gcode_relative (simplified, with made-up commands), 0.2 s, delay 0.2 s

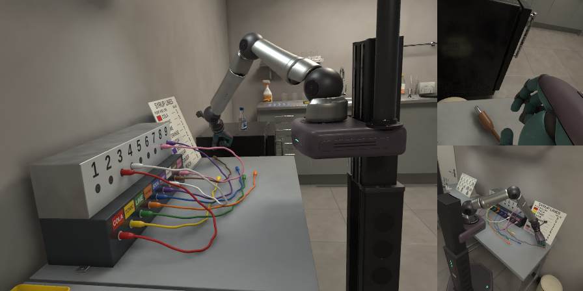R 434 -527 57, 25 -19 -95, -62 -78 0, 14, tips 17 26 106, 17 68 108, 7 43 74, -10 40 66, -21 39 60. Base. Camera 319 1025 416, 7 -97 -21, -100 -6 -7

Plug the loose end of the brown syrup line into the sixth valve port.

G91 G1 X-0.4 Y-7.1 Z-3.0 A0.3 B0.2 C-7.6 S14.5
